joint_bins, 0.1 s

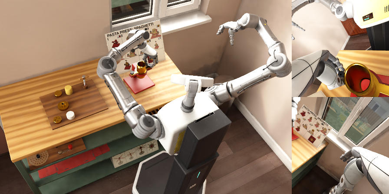R joints 42 147 -51 102 -31 55 155, 384 -544 347, 0 0 -100, 100 0 0, 104, tips 9 -10 133, 25 112 135, 7 113 135, -11 113 131. L joints 103 31 -77 81 140 -75 -67, 558 -95 158, 0 0 -100, 70 71 0, 17, tips 16 -32 134, 26 -65 135, 7 -67 135, -11 -44 70. Torso joints 581. Base. Camera -575 711 1554, 51 -36 -78, -51 -86 6

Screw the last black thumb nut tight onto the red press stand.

128 128 128 128 128 128 128 255 128 128 128 128 128 128 128 128 128 128 128 128 127 124 131 123 128 119 119 6 128 128 128 128 128 128 128 128 128 128 128 127 128 128 128 128
